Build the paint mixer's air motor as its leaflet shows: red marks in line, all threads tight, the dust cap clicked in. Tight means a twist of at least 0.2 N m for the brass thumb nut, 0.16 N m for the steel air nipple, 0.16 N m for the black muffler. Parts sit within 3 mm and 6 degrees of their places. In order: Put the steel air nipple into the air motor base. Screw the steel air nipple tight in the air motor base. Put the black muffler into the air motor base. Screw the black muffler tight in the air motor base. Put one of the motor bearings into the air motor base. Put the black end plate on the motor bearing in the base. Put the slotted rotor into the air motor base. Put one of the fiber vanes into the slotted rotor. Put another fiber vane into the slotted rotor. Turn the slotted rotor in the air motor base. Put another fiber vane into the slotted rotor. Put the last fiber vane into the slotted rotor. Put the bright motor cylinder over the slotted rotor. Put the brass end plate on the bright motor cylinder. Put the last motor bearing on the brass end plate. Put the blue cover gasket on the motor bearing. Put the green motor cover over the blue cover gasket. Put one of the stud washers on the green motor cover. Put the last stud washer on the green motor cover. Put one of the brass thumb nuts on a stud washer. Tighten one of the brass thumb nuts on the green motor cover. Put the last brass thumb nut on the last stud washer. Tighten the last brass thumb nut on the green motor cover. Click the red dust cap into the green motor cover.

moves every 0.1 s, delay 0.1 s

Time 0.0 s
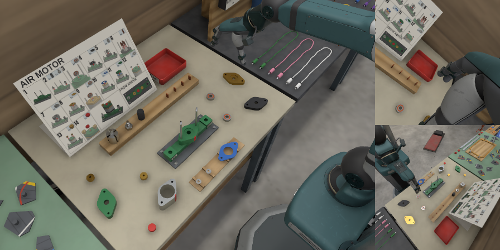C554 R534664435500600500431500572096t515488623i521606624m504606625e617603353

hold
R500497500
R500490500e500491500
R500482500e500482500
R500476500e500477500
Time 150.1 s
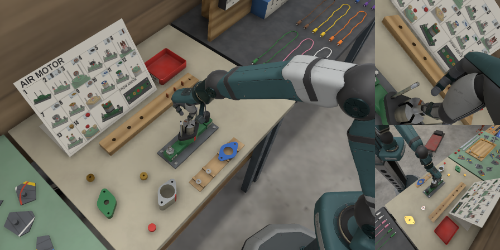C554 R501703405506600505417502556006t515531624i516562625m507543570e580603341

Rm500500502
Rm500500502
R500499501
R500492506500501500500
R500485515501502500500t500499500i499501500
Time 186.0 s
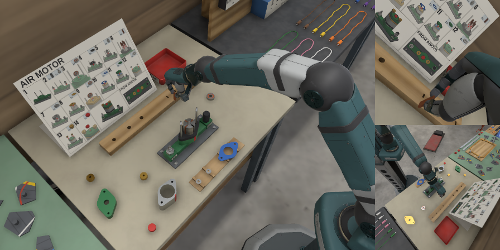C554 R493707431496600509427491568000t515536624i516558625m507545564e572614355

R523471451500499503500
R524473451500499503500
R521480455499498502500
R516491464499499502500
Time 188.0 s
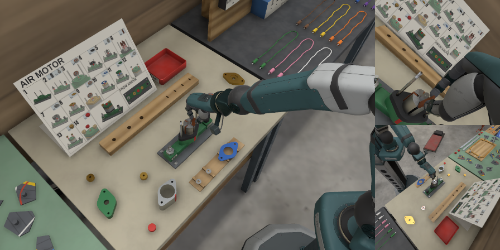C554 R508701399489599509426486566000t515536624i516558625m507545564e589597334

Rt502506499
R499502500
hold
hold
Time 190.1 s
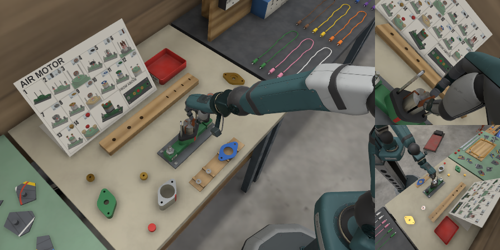C554 R508702400491599512423486562000t516536624i516558625m507545564e589597334

R500503501
R500503501
hold
hold
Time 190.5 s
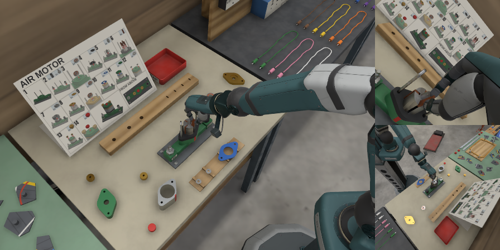C554 R508703400491599512422486561000t516536624i516558625m507545564e588597335

hold
R500501501t499504499i500497499m500500501
R499502502t499503499
Rt499502499i500498499m500499502
hold
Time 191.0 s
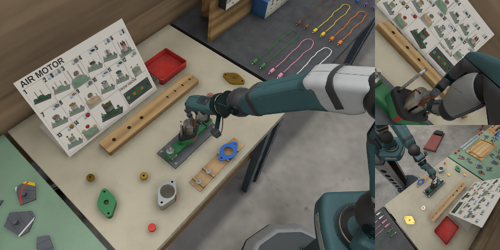C554 R508703400491599512422486561001t516536624i516558625m507545565e588598335

Rt500501500i500499500m499500500
Rt500499500i500501500m500501499
Rt500497500i499503500
Rt500497500
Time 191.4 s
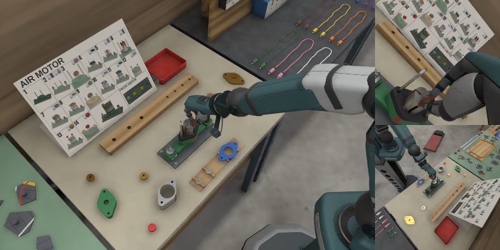C554 R508703400491599512422486561001t515535624i516559625m506544566e588598335

Ri500503500
Rt500498500i500501500m500500502
Rt500498500i500501500m499501504
Rm499499506
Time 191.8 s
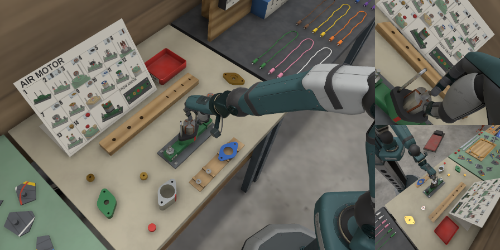C554 R508703400491599512422486561006t515532624i516562625m507545565e588598335

Rm499500504
hold
R500498499t500499500i500501500m500500502
R498489495500499500500
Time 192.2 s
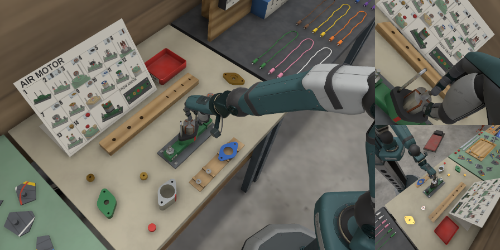C554 R508703400491599512422486561008t515531624i516563625m506545571e588598335

R495480489499498500500t500494500i500506500m500500502
R490478477498496499500m500500502
R484484465497493498500t500494500i499506500
R479500457497492498500t500493500i499507500m500499501
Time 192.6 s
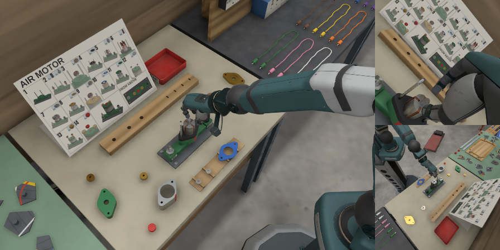C554 R506697396491599511420487559014t515527624i516567625m506545573e590596331

R478515455497491498500t500494500m500499501
R479525454497492498500t500491500i500508500
R481527453496492499500t500495500i500505500
R480528453497492499500t500491500i500509500
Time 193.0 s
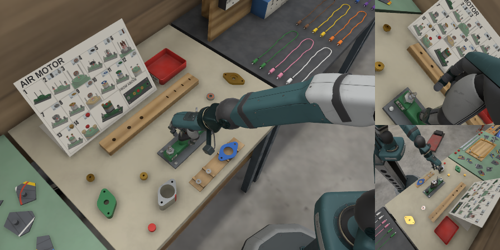C554 R498701378493600506413491549024t515520624i515574625m506544574e587596328

R479529454497491498500t500495500i500504500
R479528456497492498500t500490500i500509500
R481525458497493498500t500496500i500504500
R486521467498494499500t500493500i500507500
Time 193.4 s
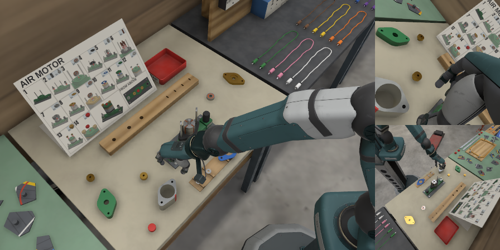C554 R490713360496600501408496539036t515511624i515582625m506543574e578599327

R491518478499496499500
R495517488
R498517494
R500512497
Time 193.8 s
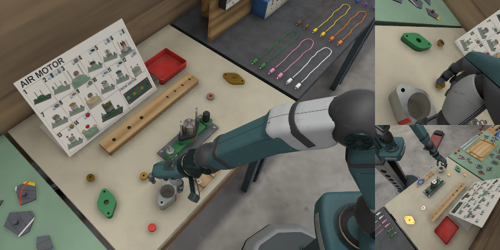C554 R486721351498600499406498534046t515505624i515589625m506543574e572603327

hold
hold
R500499499500500500500
R500500499
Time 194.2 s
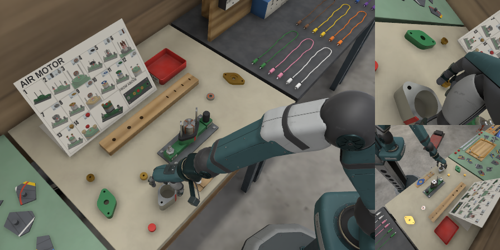C554 R486724350497600499406498533046t515505624i515589625m506543574e570604327

R500503499
R501508499
R501513499
R501515500
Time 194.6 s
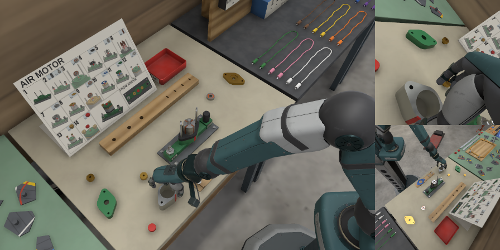C554 R486725350497600499406498533046t515505624i515589625m506543574e569605327

R501511500
R500505500
hold
hold
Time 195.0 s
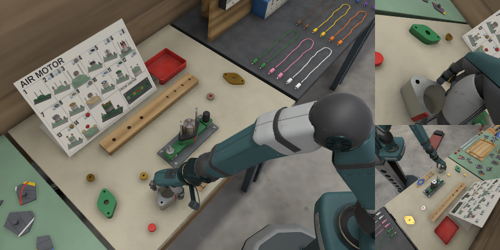C554 R487729350497600499406498533046t515505624i515589625m506543574e566606328

Rt500505500i500495500
hold
Rt500505500i500495500
Rt500504500i500495500
Rt500504500i500495500
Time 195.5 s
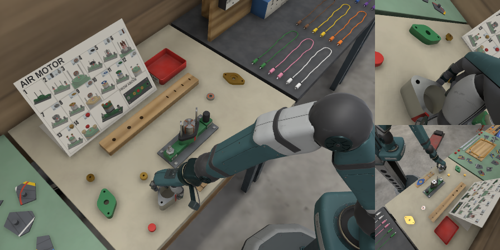C554 R487729350497600499406498533040t515509624i515584625m506543574e566607328

Rt500504500i500495500
Rt500499500i501500500
Rt501508499i501491499m500500499
Rt502518498i502481498m500500497
Rt502526496i502473495
R501499500m500500497
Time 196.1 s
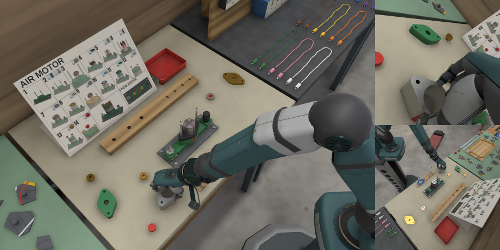C554 R487729350497600499406498533033t515513624i516579625m506544572e566607328

R501493500t502528495i502472494m500500497
R501488500i503473494m500500497
R501488500m500500497
R501493500m500500497
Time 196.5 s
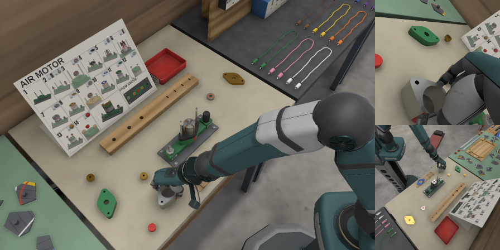C554 R487727350497600499406498533033t515513625i515579625m506544569e567606328

R500495500
Rm500500497
R500497500
R501497501m500500497
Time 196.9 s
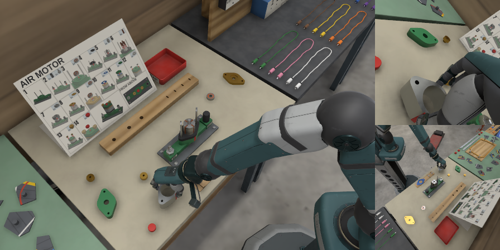C554 R487726350497600499406498533033t515513625i515579625m506544565e569605327

R503487506500501500500
R506476513500503500500
R508466524501505501500m500501499
R509462533501506501500
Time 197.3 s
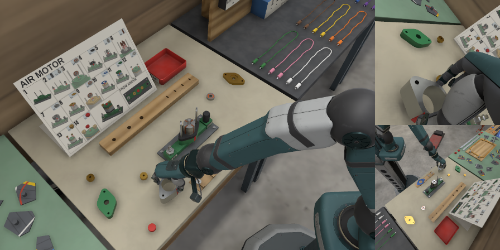C554 R488720353497600499407498536033t515513625i516579625m506544564e572603327

R510458538501507500500
R511455539501507500500
R512454538502507500500
R513456538502507500500
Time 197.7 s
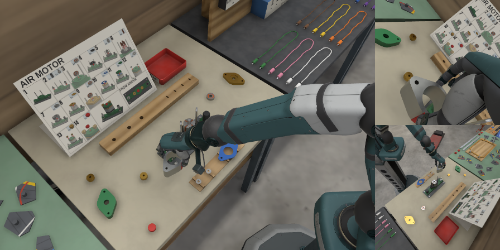C554 R493701370496600501411496546034t515513625i516579625m506545563e585597327

R513460541502507500500
R513465544502508500500
R515472548502508500500
R516477548502508500500
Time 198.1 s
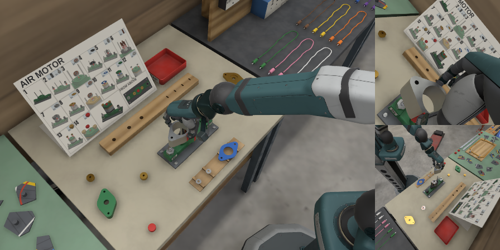C554 R497688384497600503416495554034t515513625i516579625m506545563e590595327

R514485540502507500500
R511493530501505500500
R508501519501503500500
R505505512
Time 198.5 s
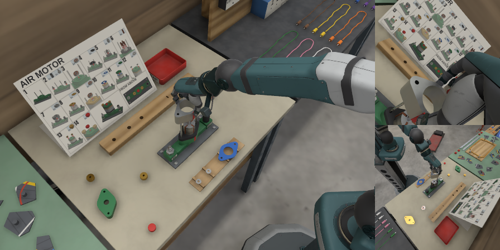C554 R502684400497600505421494561034t515513625i516579625m506545563e591596331

R503508507
R501509503
R501506501500500500500
R501502500
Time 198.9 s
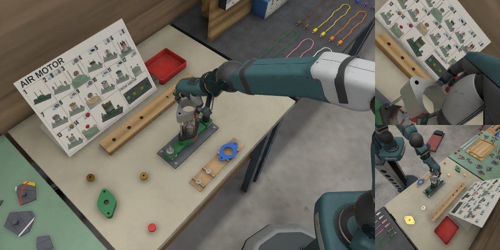C554 R503688401497600506421494561034t515513625i516579625m506545563e590596333

hold
hold
Rt503528494
R501499499
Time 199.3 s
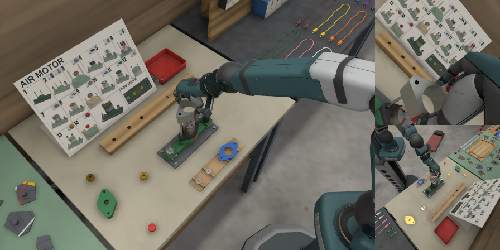C554 R503688401497600506421494561034t515513625i516579625m506545563e589597333

R501500499
R500501499
R499503500
R500505500
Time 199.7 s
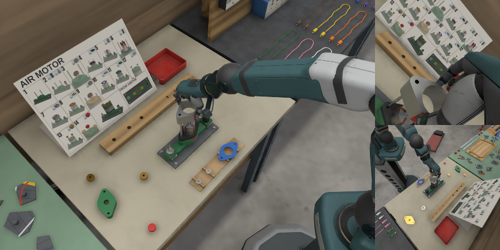C554 R503689401497600506421494561033t516513625i516579625m506545563e589597333

R500505500
R501505499
hold
hold
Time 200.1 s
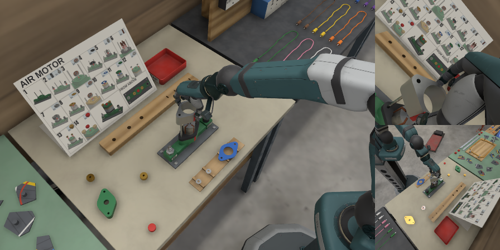C554 R503690401497600506421494561033t516513624i515579625m506545563e588597334

hold
R501502500
R501500500500499499500
R501499500
R501497500
R502497502501499499500
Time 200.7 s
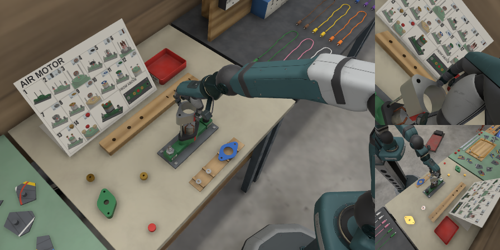C554 R503690401497600506421494561033t516513624i515579625m506545563e589597333

R502499503502498498500
R502502502
R501504501
R501505500
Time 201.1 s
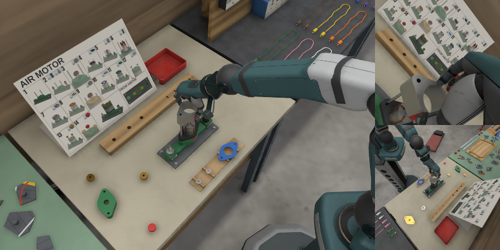C554 R504690402499600508420494559033t517513624i516579625m506545563e589597334

hold
hold
R501502500t500527495
R501500500
R501499501
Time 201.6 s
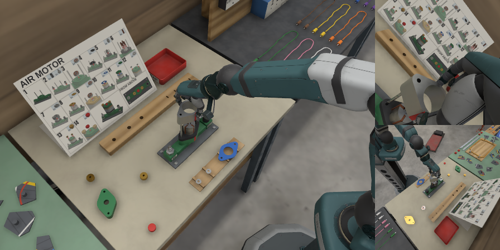C554 R504690402499600508420494559033t517513624i516579625m506545563e589597334

R501498501
R501499501501499500500
R500500501
R500501501501499500500
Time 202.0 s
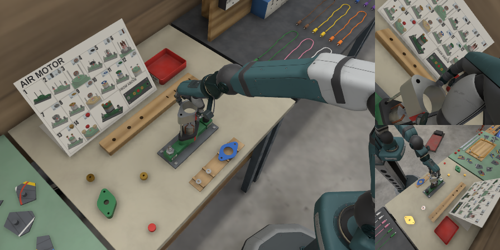C554 R504691402499600508419494559034t516513624i516579625m506545563e589597334

R500501501
hold
R501499500
hold
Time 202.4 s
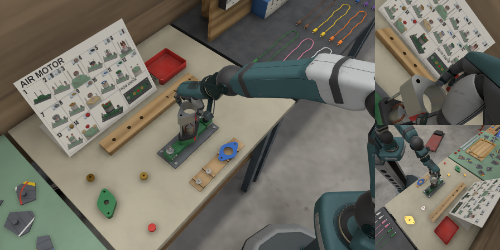C554 R504692403499600509419494558034t516513625i516579625m506545563e588597334

hold
R501502500500501500500
R502506500500501501500
R501506499
R500504498
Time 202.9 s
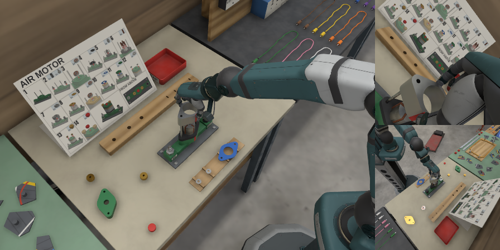C554 R504693403498600509419494559034t516513625i516579625m506545563e588597334

R500502498
R500502498
R500501498
R500501498
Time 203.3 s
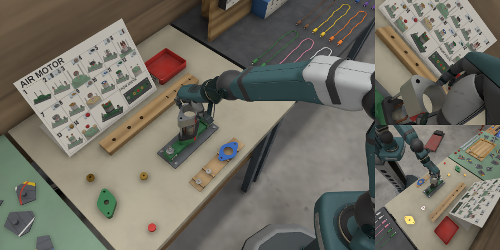C554 R504695402498600509419493559033t516513625i516579625m506545563e587598335

hold
hold
hold
R499501500497500497500
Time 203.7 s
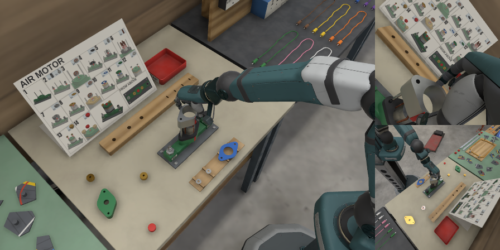C554 R504696402498600509419493559033t516513624i515579625m506545563e587598335

R497505501496501496500
R496510501497500497500
R497512499
R498510498
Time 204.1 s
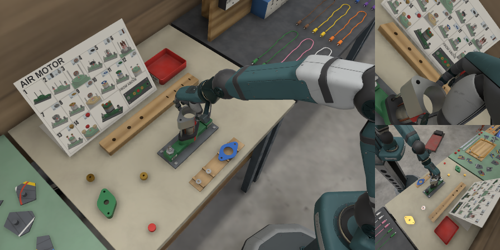C554 R503698402502600505420499560034t515513625i515578625m506545563e585599337

R498508498500500500500
R498506498
R498505498
hold
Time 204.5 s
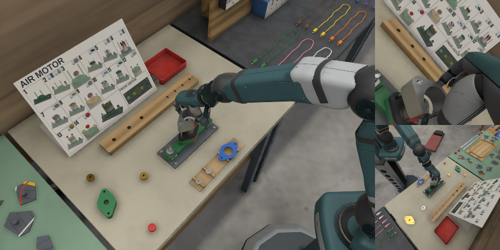C554 R503702402502600504420499559034t514513624i515578625m506545563e583600338

hold
R498500499
R498499499
hold
R499501498
R499502498
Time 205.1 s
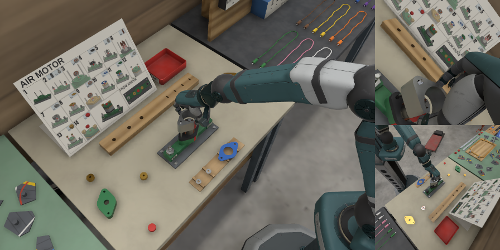C554 R503702402502600504420499560034t514513624i515578625m506545563e583600339

R499503498
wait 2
R499501498
R500499498
R500498498
hold
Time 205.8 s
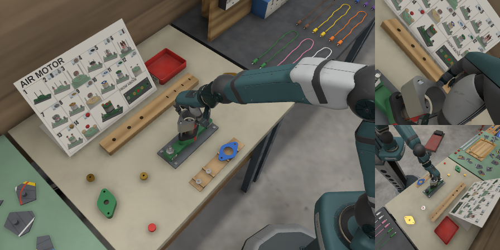C554 R503702402502600505420499559034t513513624i515578625m506545563e583600338

R499498498
R499499498
R498500498t504528494
R498500497500499499500
R499501498500500500500
R500501498499501501500
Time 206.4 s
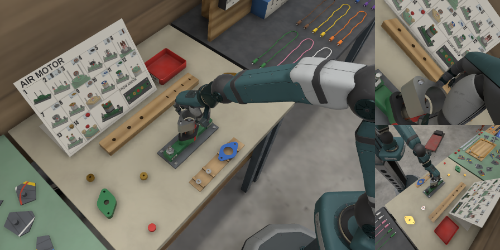C554 R503702402502600504419499559034t513513624i515578625m506545563e583600338

R499501498500500500500
R498502498501498499500
hold
R499502498499500500500
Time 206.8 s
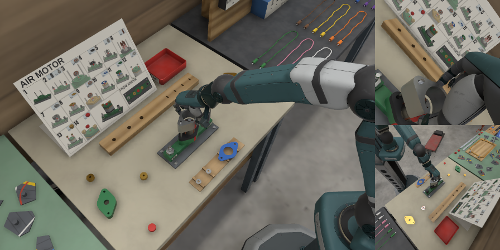C554 R503702402502600505419499559033t513513624i515578625m506545563e583600338

R499502498499501500500
Rt505528495
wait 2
R500498499
R500493501
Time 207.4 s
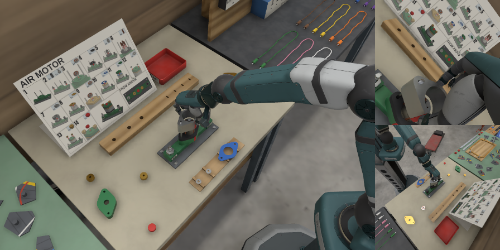C554 R503702402502600504420499559033t513513624i515579625m506545563e583600338

R500487501500501500500
R501481501
R501476500
R501474499
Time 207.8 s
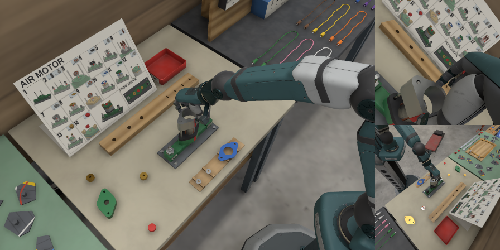C554 R503699402502600504420499560034t515513624i515578625m506545563e584600337

R501474500
R500477501
R500485501
hold
